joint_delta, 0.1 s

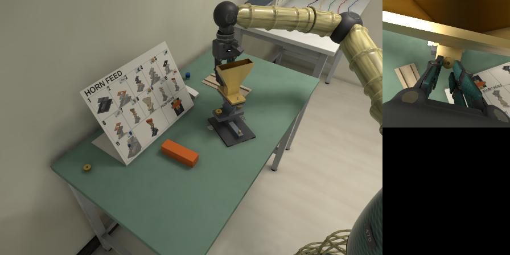R joints 139 78 52 104 -68 -99 -93, 609 -530 186, -8 16 -98, 88 48 0, 24. Torso joints 459. Base. Camera 597 354 781, 11 -70 -70, -99 -17 1

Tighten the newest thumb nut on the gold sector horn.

R503502498502495503525489 B500500500
